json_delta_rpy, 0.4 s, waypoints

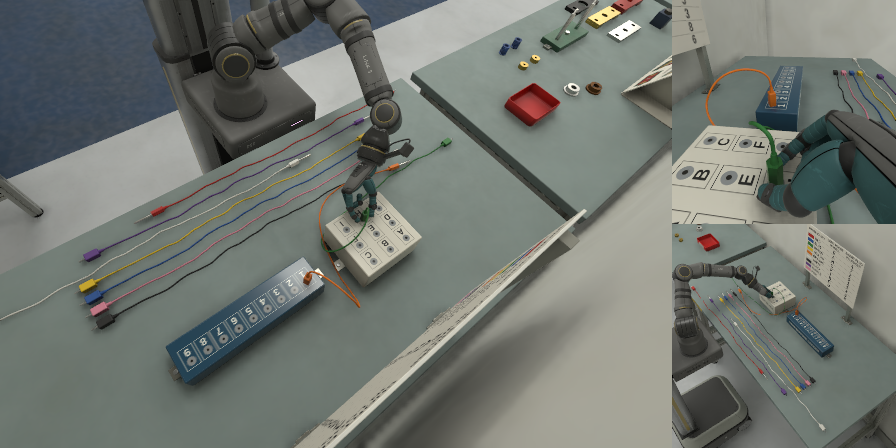R 573 12 84, 69 -16 -71, -23 -97 0, 13, tips 13 21 104, 13 56 105, 6 37 57. Base. Camera 802 -329 747, -33 37 -87, 62 78 10

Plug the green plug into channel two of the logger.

{"arm": {"position": {"x": -31.5, "y": 7.6, "z": 32.2}, "grip": 0.15, "thumb": {"thumb_x": -0.3, "thumb_y": -0.3, "thumb_z": 0.0}, "index": {"index_x": 0.1, "index_y": 0.6, "index_z": 0.0}, "middle": {"middle_x": -1.0, "middle_y": -0.5, "middle_z": 6.0}}, "base": {"forward": 0.1, "left": -0.1, "turn_left": 0.0}}
